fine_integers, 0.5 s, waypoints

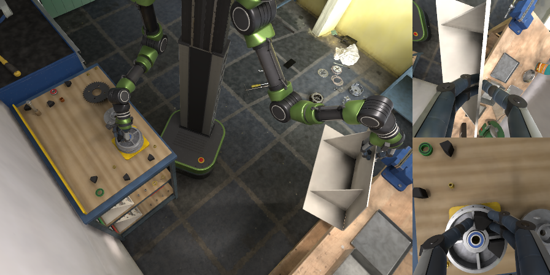R 452 -225 951, 28 -22 -93, -52 -85 5, 26, tips 0 -23 145, 12 20 147, -12 21 147. L 341 781 1344, 2 23 -97, 7 97 23, 0, tips 0 6 145, 12 -8 146, -12 -8 146. Base. Camera 904 296 2176, -44 -9 -89, -33 94 7
45219,-22465,95076,28475,-7884,5063,2614,0,-2262,14521,1151,1992,14688,-1152,2131,14662,34134,78136,134447,1154,31110,3562,0,0,616,14483,1151,-772,14639,-1151,-761,14610,0,0,0

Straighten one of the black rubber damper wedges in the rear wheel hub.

45220,-22480,95081,28476,-7884,5066,513,0,-1501,14348,1151,1261,14517,-1151,1421,14499,34121,78111,134548,1154,31111,3559,0,0,-1577,13281,1152,1264,13594,-1151,1394,13411,7,11,2
